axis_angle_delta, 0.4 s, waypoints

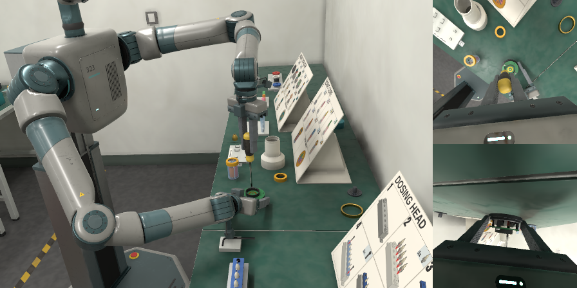R 601 47 18, 8 90 -44, -100 9 0, 91. L 588 78 195, 0 0 -100, 90 -43 0, 29. Base. Camera 963 -1026 780, -37 82 -44, 93 37 -9

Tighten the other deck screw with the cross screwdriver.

right position: 0.0 0.0 -0.1; rotation: -0.80 0.59 0.11 0.3; gripper: 8.1
left position: -0.1 0.1 -0.8; rotation: 0.00 0.00 -1.00 12.0; gripper: 0.0
base: 0.0 0.0 0.0
